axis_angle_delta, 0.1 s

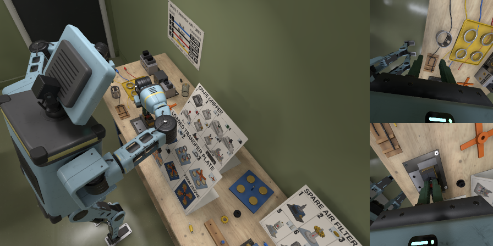R 461 44 113, 1 1 -100, 95 -31 0, 8. L 401 325 172, 1 0 -100, 98 -21 1, 41. Base. Camera -39 -719 1170, 45 42 -79, 73 -68 6

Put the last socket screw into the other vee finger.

right position: 0.0 0.0 -0.3; gripper: 0.0
left position: 0.0 0.0 0.0; rotation: -0.99 0.05 -0.13 0.2
base: 0.0 0.0 0.0
